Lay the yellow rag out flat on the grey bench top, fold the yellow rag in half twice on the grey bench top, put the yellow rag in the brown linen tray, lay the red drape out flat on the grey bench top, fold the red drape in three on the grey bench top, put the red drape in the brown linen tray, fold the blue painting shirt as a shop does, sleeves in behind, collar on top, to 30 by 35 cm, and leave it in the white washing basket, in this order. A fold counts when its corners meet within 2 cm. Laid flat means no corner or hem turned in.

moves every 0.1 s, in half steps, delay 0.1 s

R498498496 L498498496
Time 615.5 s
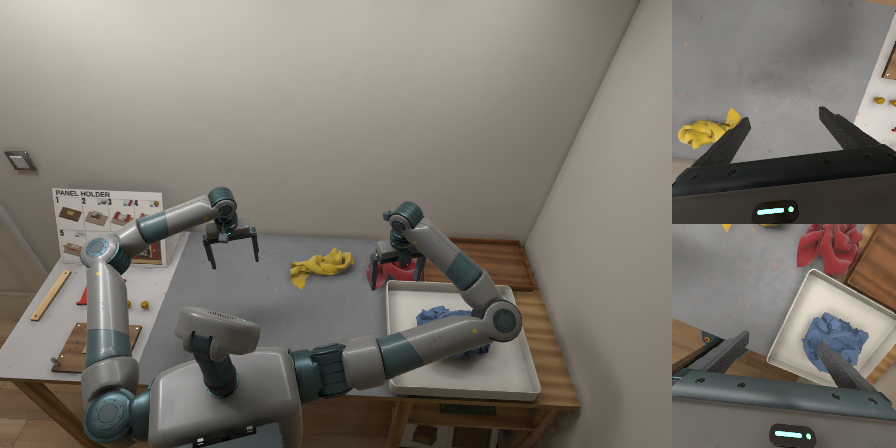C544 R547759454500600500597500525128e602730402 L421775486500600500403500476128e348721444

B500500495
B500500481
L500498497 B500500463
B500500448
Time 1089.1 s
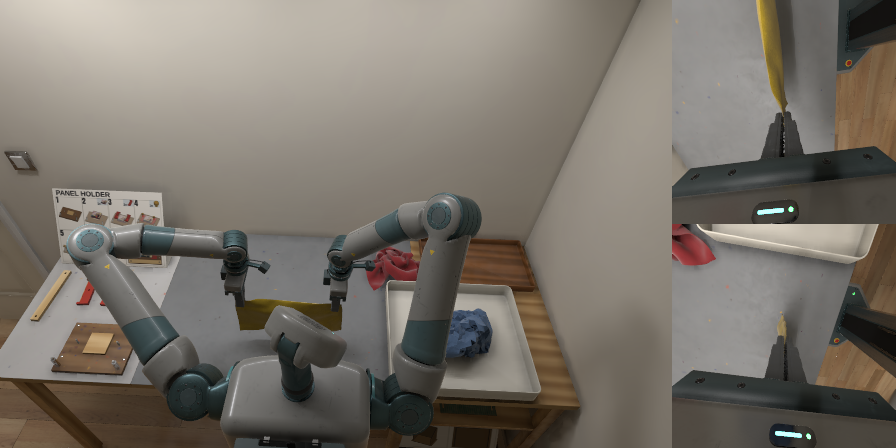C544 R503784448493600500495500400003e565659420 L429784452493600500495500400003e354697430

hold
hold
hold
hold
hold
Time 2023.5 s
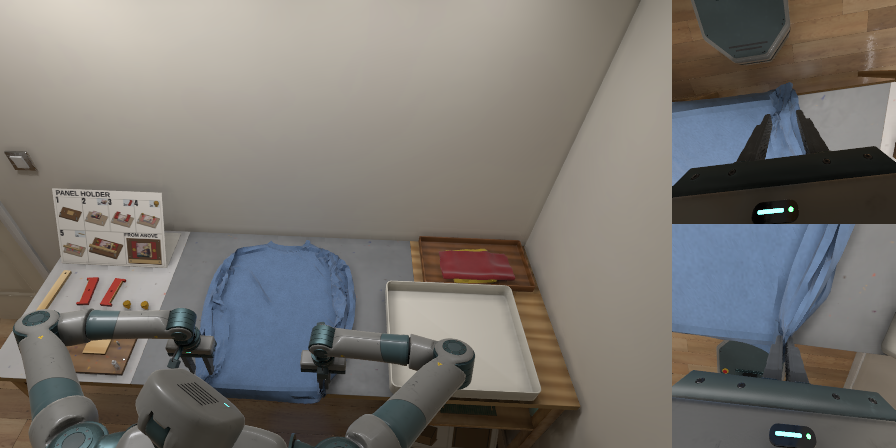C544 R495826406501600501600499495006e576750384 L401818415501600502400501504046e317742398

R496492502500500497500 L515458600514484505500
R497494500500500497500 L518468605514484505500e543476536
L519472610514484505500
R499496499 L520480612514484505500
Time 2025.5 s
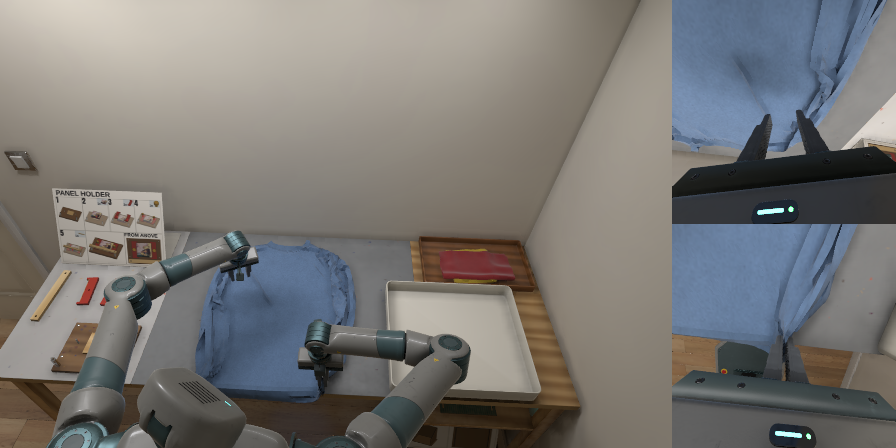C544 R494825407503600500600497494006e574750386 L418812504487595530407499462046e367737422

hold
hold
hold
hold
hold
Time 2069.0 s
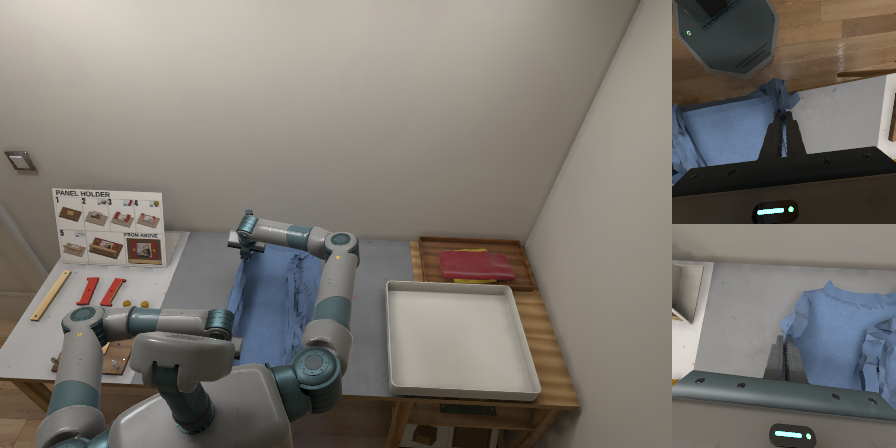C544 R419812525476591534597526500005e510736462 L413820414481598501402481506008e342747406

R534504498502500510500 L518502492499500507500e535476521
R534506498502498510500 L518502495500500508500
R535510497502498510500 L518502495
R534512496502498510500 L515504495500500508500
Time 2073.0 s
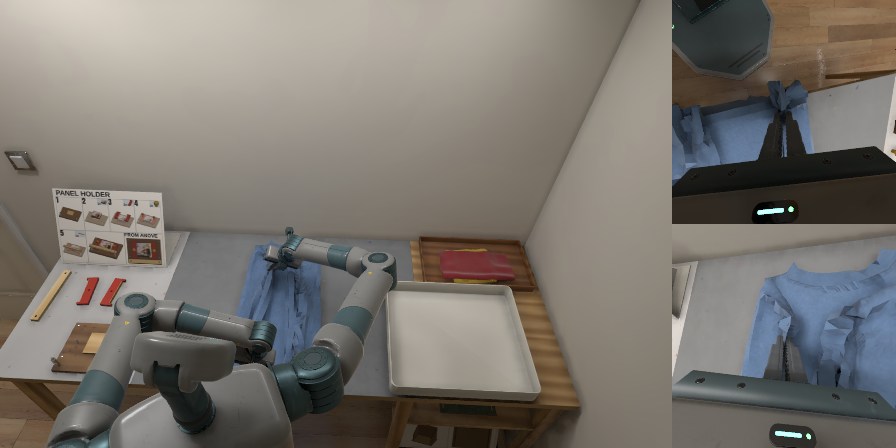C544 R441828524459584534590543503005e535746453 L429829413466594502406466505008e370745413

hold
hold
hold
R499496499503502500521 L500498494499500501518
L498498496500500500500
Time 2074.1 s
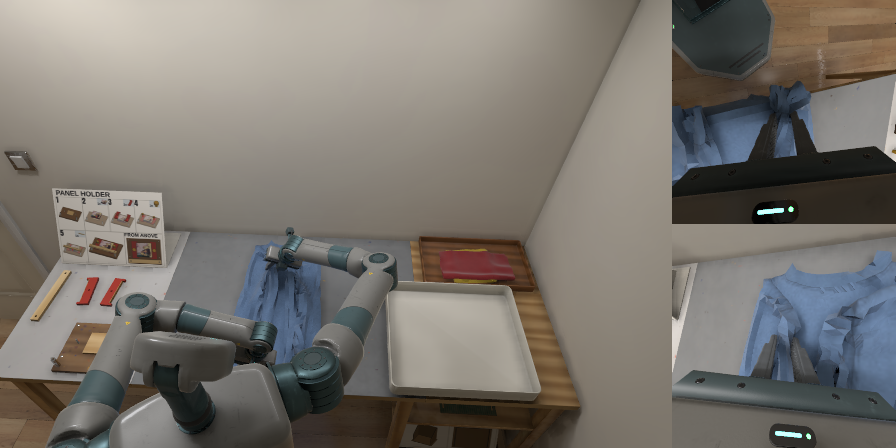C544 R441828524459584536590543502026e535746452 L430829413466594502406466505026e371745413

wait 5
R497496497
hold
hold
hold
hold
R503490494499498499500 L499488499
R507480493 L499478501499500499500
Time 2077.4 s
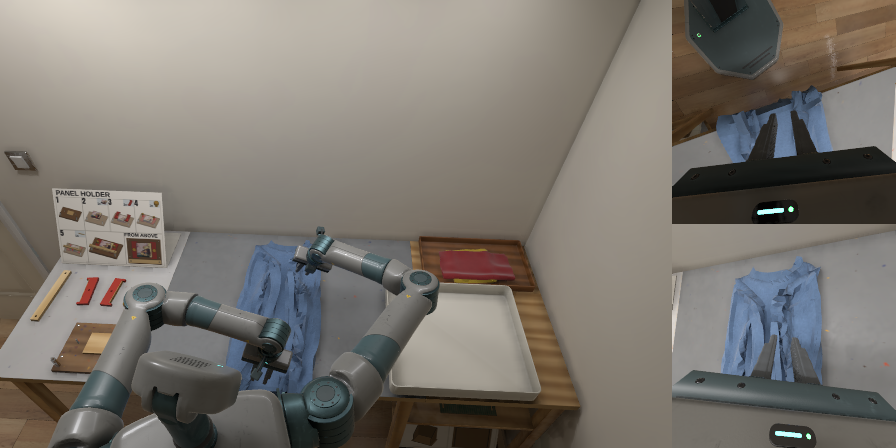C544 R479809503471587539592536487026e562735421 L449809399475597504405474520026e384734411

B456514430
B459513434
B465511443
B472509454
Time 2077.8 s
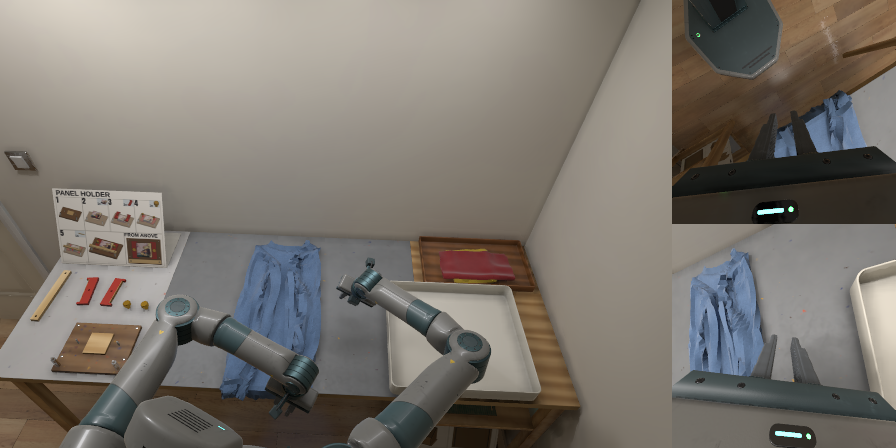C544 R521808468480587545587537467026e585736366 L469809374476597510412474541026e409734400

B480506468
B490503484
hold
hold
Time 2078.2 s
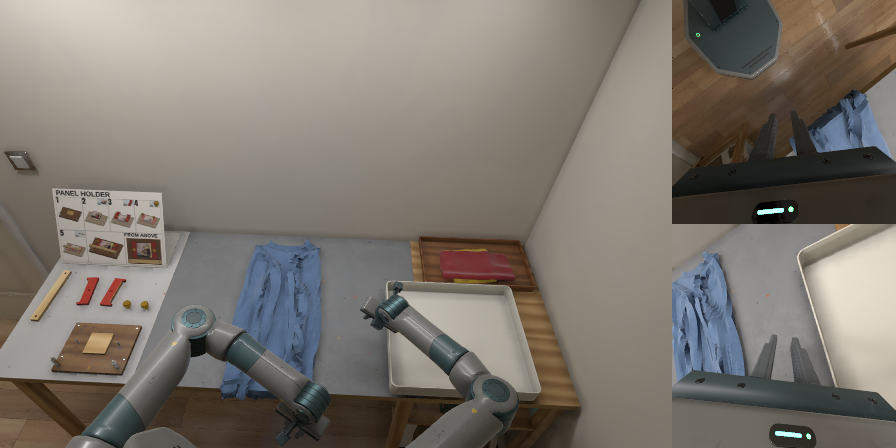C544 R533808454484587546584537460026e588736352 L474809365477597512416474548026e415734396

hold
hold
hold
hold
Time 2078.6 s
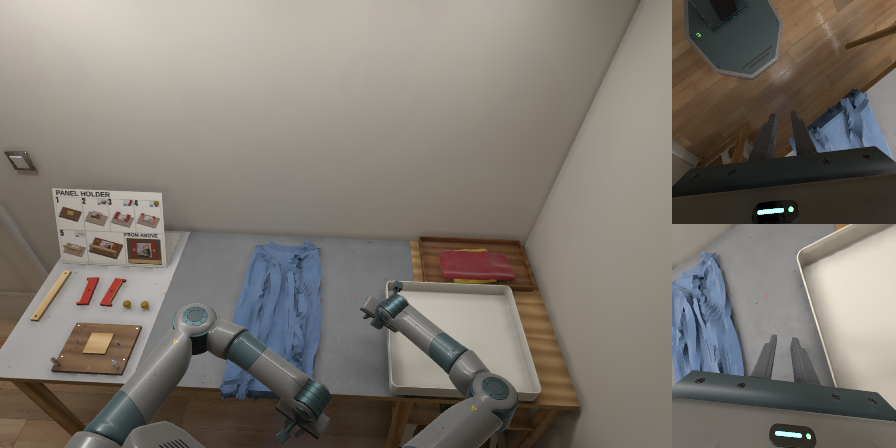C544 R533809455484587546584536460026e588735352 L474809366477597512416474548026e415734397

hold
hold
R488496486502502504532 L489502503504496496532
R477494469503502508500 L478504510507492490500
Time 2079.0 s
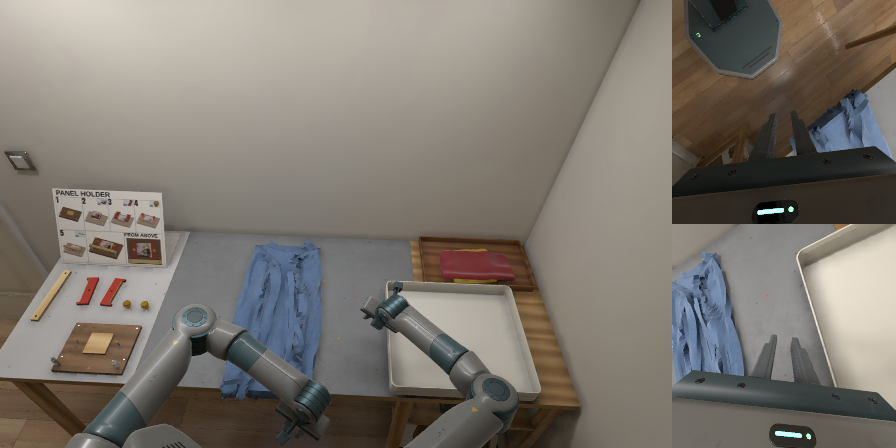C544 R533809455484587546584536460028e588736352 L474809366477597512416474548026e415734397

R461496445504504514500 L461508519510484483500
R447500428505506518500 L449514527514480475500
R439500418507506522500 L441520533516476471500
R438500417507506525500 L439522537515474468500
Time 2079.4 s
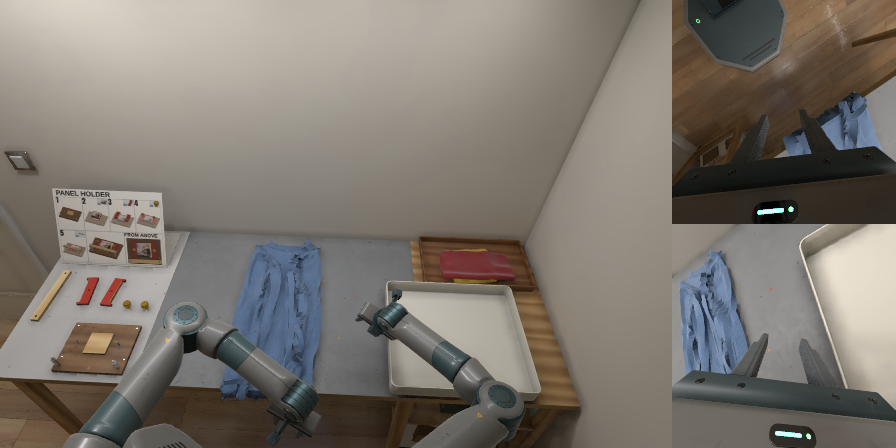C544 R527809447479585549580544459058e592737345 L468811369486598516410481539058e402735400

R438500417506506527500 L441522535515472468500
R438500417506506527500 L444518535514472467500
R435502420506506527500 L448518531514474467500
R434504421504506525500 L449516532513474465500
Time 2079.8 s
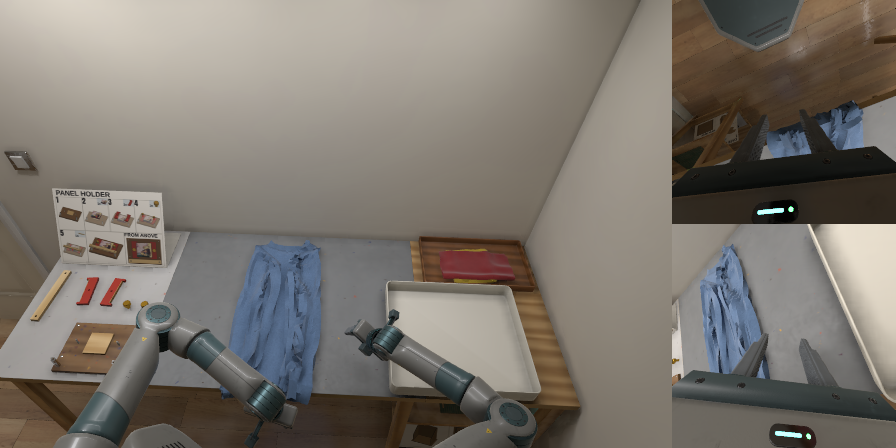C544 R517809433469579553571556458058e596741337 L459815375501597523403495523058e383740401

R433502425504506525500 L452518529513474465500
R436502428504506525500 L452516526510474466500
R440502432504506525500 L452516524508474464500
R443504435504504525500e507526469 L451514521508474464500
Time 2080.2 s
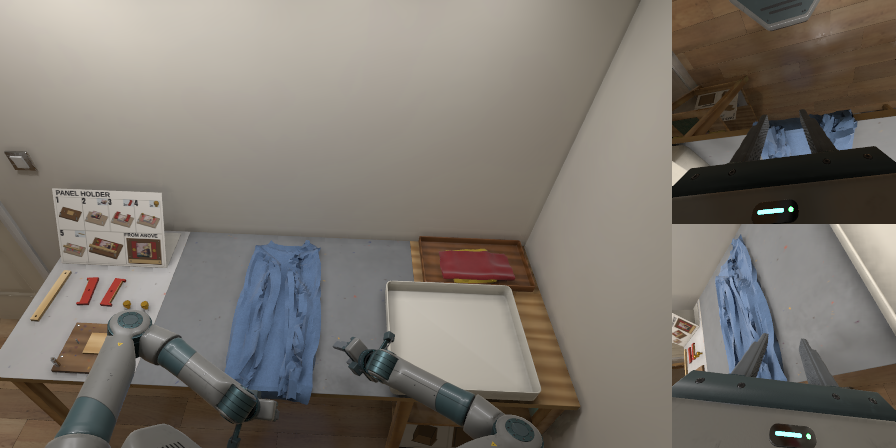C544 R507810422461573556561566457058e598745330 L451818380516594531401513509058e364747397

R446506437505504524500 L454512518507474463500
R446506440505504524500 L457510518507476463500
R448506444503504524500 L460510515505476462500
R448504447503504524500 L460510512505476462500
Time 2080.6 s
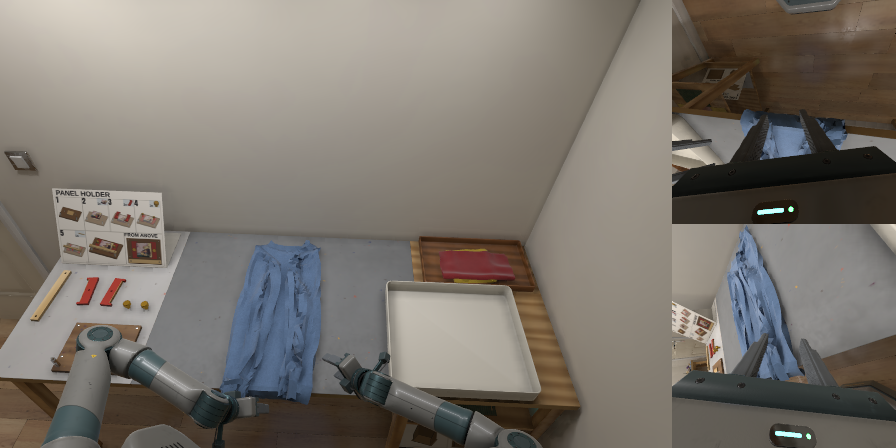C544 R498811412453565559550575457058e599751325 L444820384530588537406533496058e344755389

R451502450503504524500 L461510508504478460500
R454502453504502522500e493550464 L462508506504478460500
R463502461502502518500 L475502501501484466500e404574394
R470502470504502514500e492542471 L479500500502488474500e422602375
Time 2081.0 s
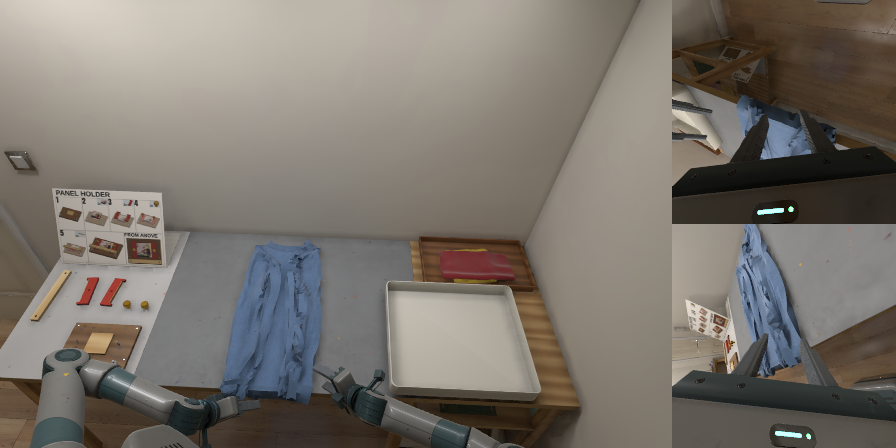C544 R491812404446558561539581457058e598758319 L438822385543579543417553485058e326764375

R478502477502502510500 L482500499502490480500e440620361
R481502480502502510500e492534476 L480502504502490483500e455618356
R481504480502502510500 L479504505501490482500e465608354
R475508474502502513500e487548467 L476506505502488477500e467598346
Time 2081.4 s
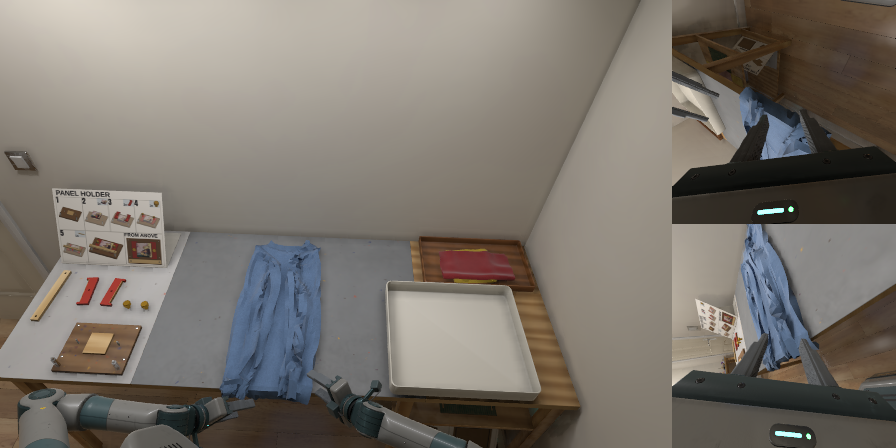C544 R487812401443554562534584458058e597762316 L436822385549575545424562481058e319778359

R469510472502502515500e481562456 L473508506501486472500e468582344
R464512468501502517500e473576440 L469508504500484467500e467562346
R464516465501502520500e465584428 L469506504500482462500e465538354
R463520466501502520500e460584425 L469506504498482460500e465524366
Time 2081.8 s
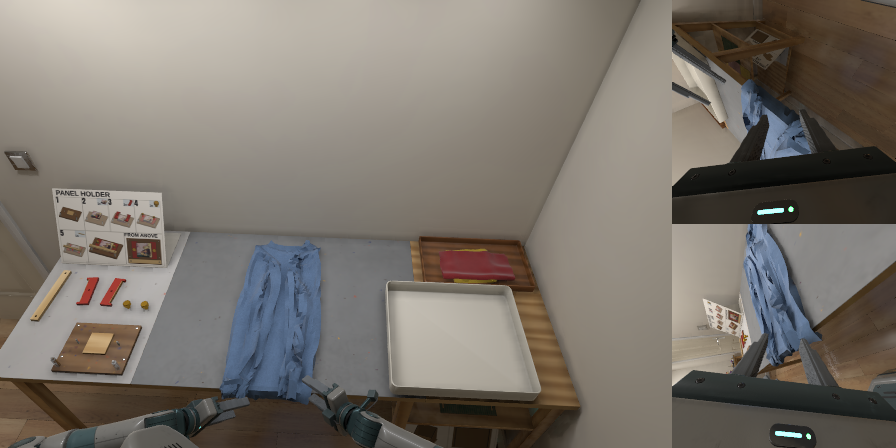C544 R482814396439548563526587458058e593774307 L432823387557566548437573474058e312793329

R463522466502502521500 L472506504498484458500e470514375
R465524471502502521500 L472506504498484458500e477512385
R466522472502502521500 L473506503496486456500e484510393
R466522475502502521500e455562437 L475504501495486458500e491508403
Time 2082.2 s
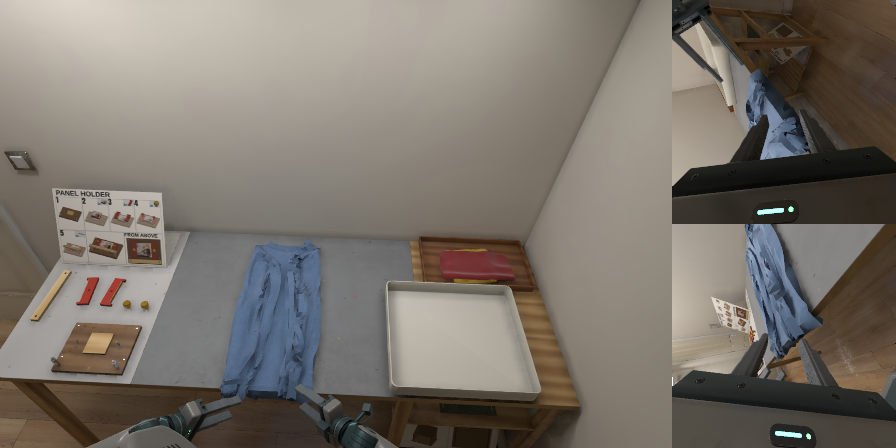C544 R476818391434541564515590458058e587785297 L428824387567553553458585468058e308795310

R466524478501502520500 L475504501494488456500e494504414
R468526479502502518500e450556441 L477502501494488456500
R469528480502502518500 L480500501494490456500e496498442
R475524483502502515500e460540458 L483498501494492462500
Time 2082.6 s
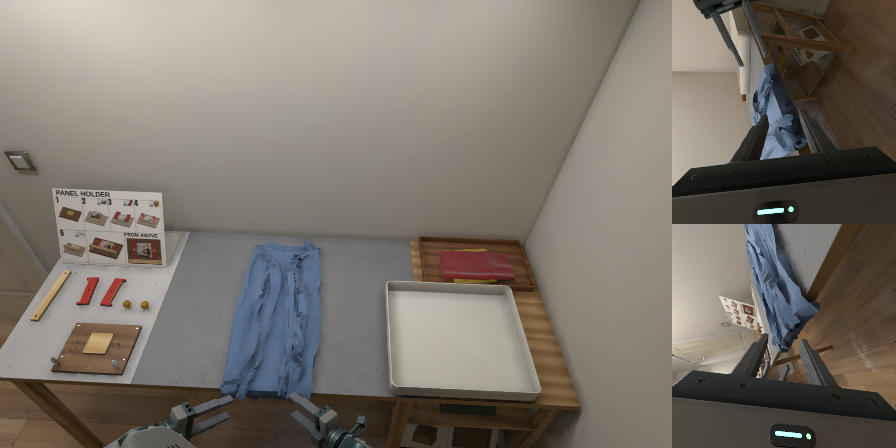C544 R471822388431533565505591459058e580794288 L424825388574538555481591462058e306795298

R481516488502500513500 L486498501496494472500e496496475
R488508495500500508500e481518483 L490498502498496482500
R494504497
hold
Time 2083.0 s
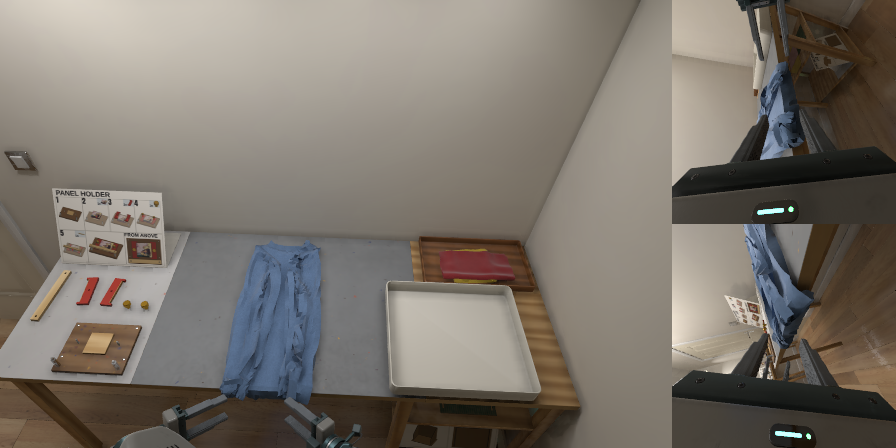C544 R468825386429527565499592460058e577797284 L422825388577528557496591460058e305794295

hold
hold
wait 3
R503500497 L501498499
hold
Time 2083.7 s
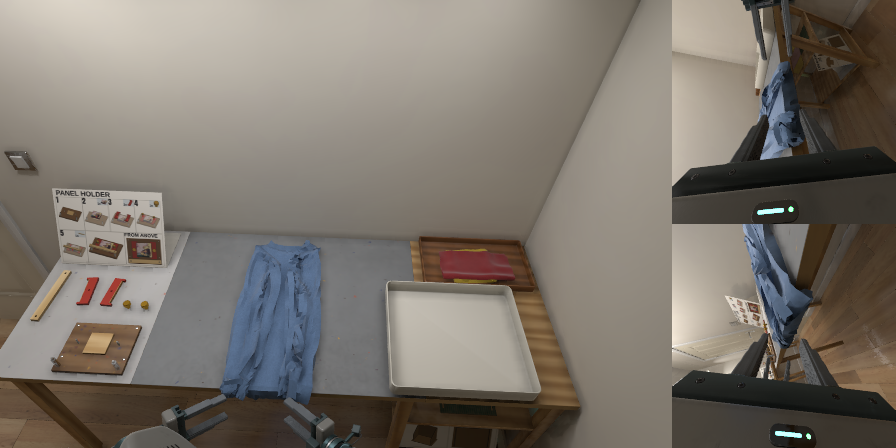C544 R467825386429527565498591459058e576798284 L421825388578527557498591459058e305794295

hold
hold
L501498499
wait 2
R500502500500500500528 L504502501500500500528
R500506503 L509506505
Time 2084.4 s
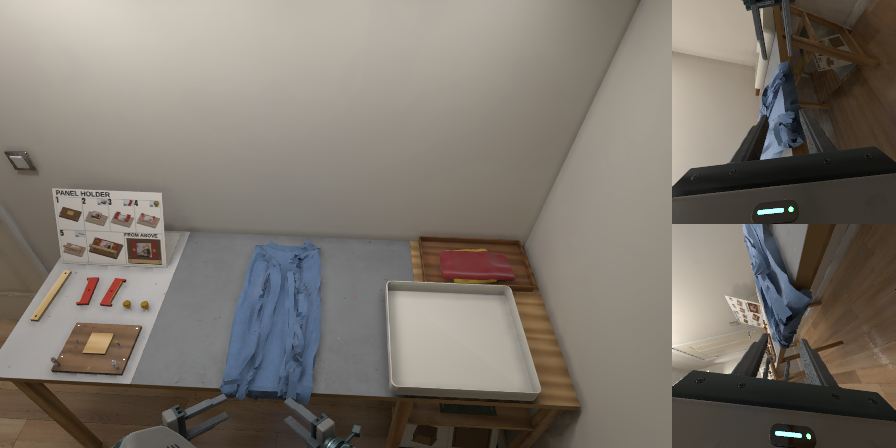C544 R468826386429527565498591459058e576797283 L422825388578527557498591459058e306795295

R500512508 L515514508
R501516514e492510509 L519520512
R501520517 L521524516
R501522520 L519524520
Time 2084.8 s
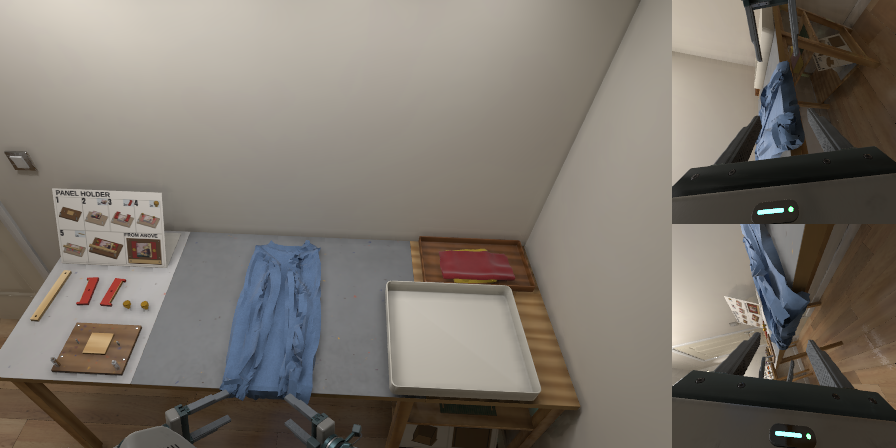C544 R468828388429527565498591459086e575798285 L424828390578527557498591459086e309798297

R503522524 L515524525
R504524525e491508519 L513524525
R504522528 L508522529
R503520530e485512519 L507518531
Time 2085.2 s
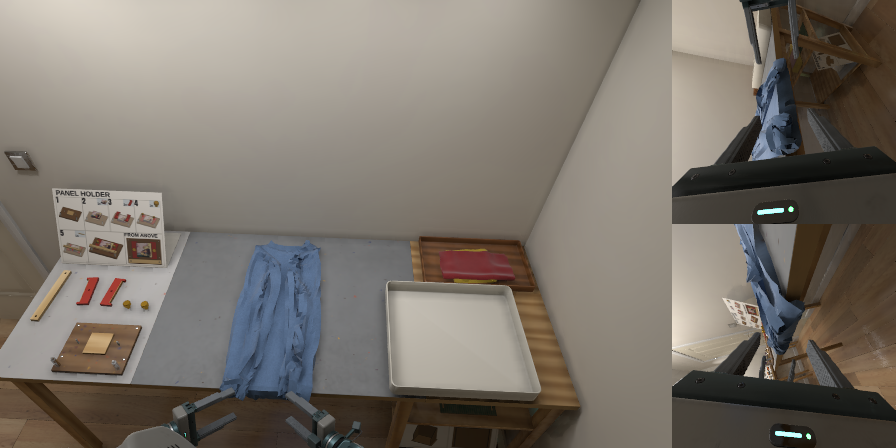C544 R468832392429527565498591459086e574800288 L427832394578527557498591459086e311800302

R500516533 L503516535
R500512535 L502514537
R502508537 L500508538
R502502537 L500504538
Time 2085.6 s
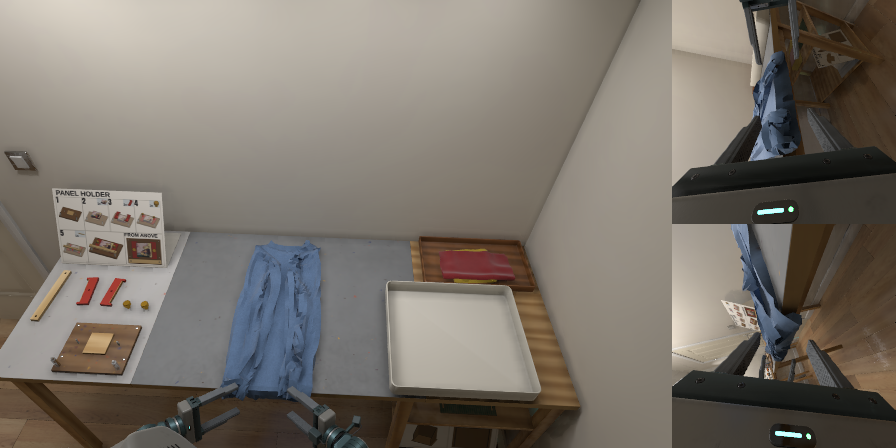C544 R468834396429527565498591459086e573801291 L428834399578527557498591459086e312800306

R500498538 L502500537
R500496538 L500496535
R501496531 L501494528
R502496521 L500496521
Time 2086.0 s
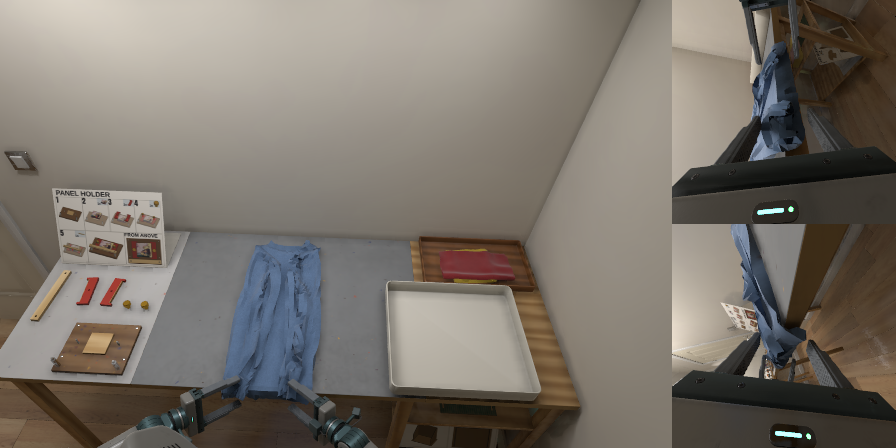C544 R469835404429527565498591459086e573800299 L428835406578527557498591459086e313799314

R502496510
hold
R500498500 L500498500
R500498500
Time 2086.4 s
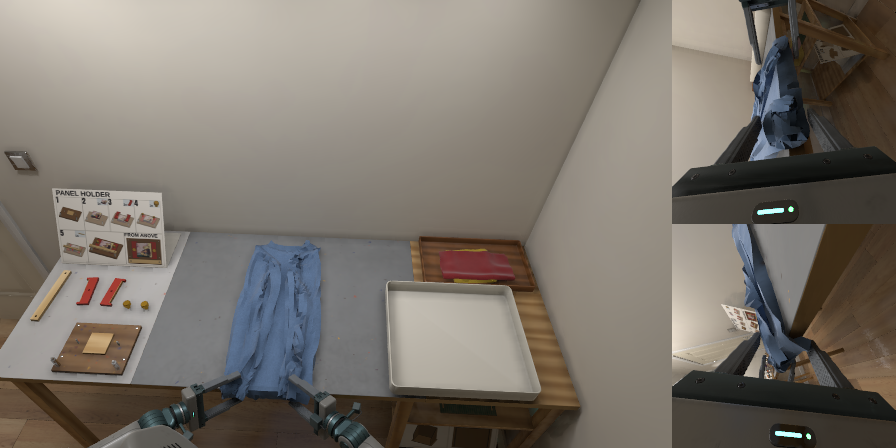C544 R469834406429527565498591459086e573800300 L428835408578527557498591459086e313799316

hold
hold
R500494497500500500494 L500492497500500500494
R501490496 L498488493
L498488493
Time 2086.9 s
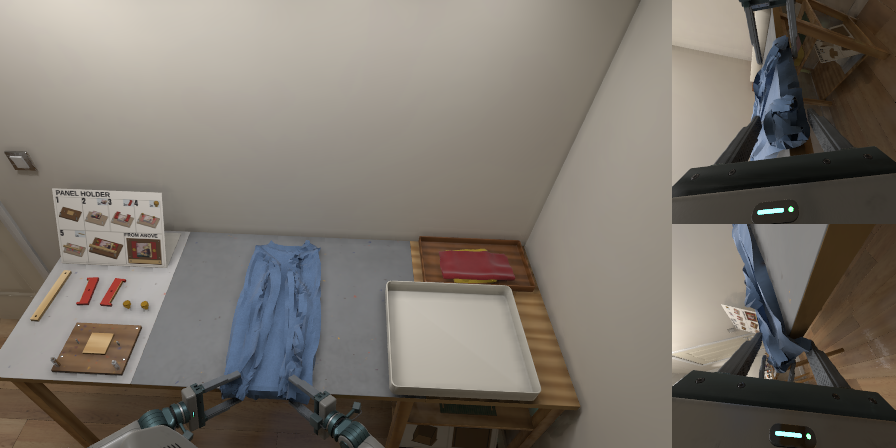C544 R469834406429527565498591459080e573800300 L428834408578527557498591459080e312799315

hold
hold
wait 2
R497492492501500499496 L497494494501500501496
R496488486 L495492490
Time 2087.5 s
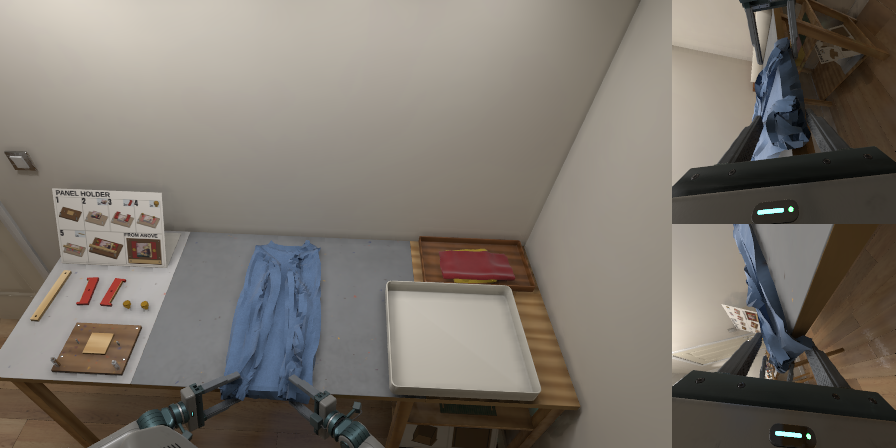C544 R469833406429527565498591459080e573800300 L428833408578527557498591459080e312799315

R496488486 L494492489
hold
hold
L501498499
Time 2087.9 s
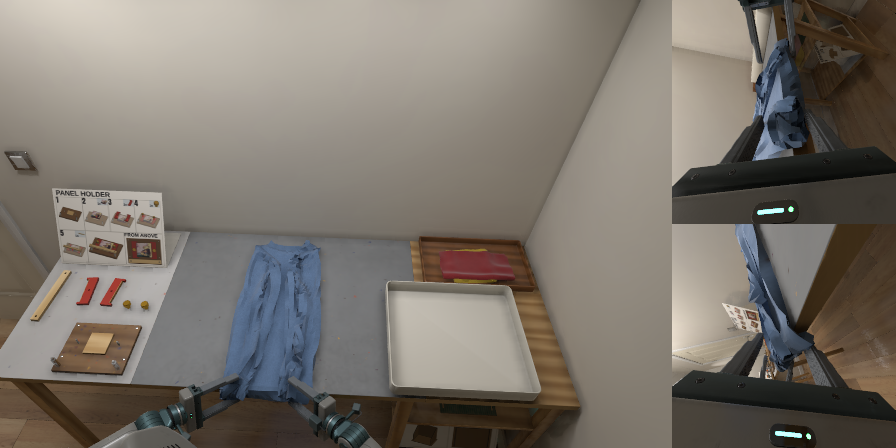C544 R469832404429527565498592460076e572800298 L427832407577527557497591460076e312798313

hold
hold
R498498493499500501494 L502494491500500500494
R497496489 L504492487
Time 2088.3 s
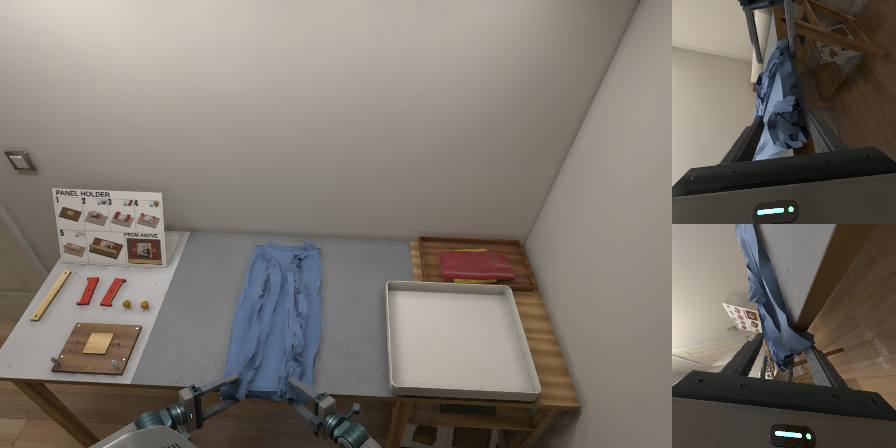C544 R469832404429527565498591460070e572801298 L427832406578527557497591460070e312798313

R498496487 L504492487
hold
hold
hold
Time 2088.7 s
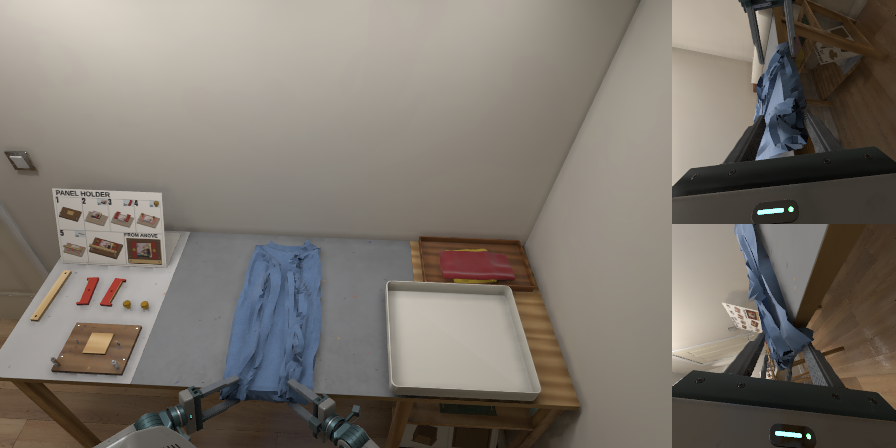C544 R468832403429527565498591459070e572801296 L427832405577527557497591460070e312799312

hold
R500492497501502501484 L500492494499500499484
R501486496 L500488492
R501486496
hold
